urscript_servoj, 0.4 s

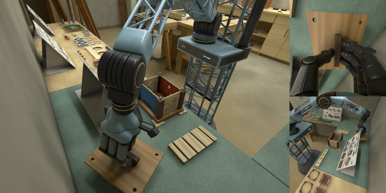R joints -20 58 18 60 -18 60 11, 847 421 111, 6 3 -100, 89 44 7, 12, tips 0 -19 176, 30 17 178, 0 16 178, -30 17 178. Torso joints 545. Base. Camera 949 692 554, -42 -67 -62, -85 52 2
servoj([-0.3407, 1.0177, 0.3180, 1.0468, -0.3166, 1.0507, 0.1939])
rq_move(235)
set_thumb([0.000, -0.019, 0.176])
set_index([0.030, 0.017, 0.178])
set_middle([0.000, 0.016, 0.178])
set_ring([-0.030, 0.017, 0.178])
set_torso([0.545])
set_base([0.000, 0.000, 0.0000])

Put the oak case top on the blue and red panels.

servoj([-0.3578, 0.9299, 0.3093, 1.0459, -0.2819, 1.1400, 0.2627])
rq_move(254)
set_thumb([0.000, 0.001, 0.166])
set_index([0.030, 0.007, 0.174])
set_middle([0.000, 0.005, 0.173])
set_ring([-0.030, 0.007, 0.174])
set_base([0.000, 0.000, -0.0001])
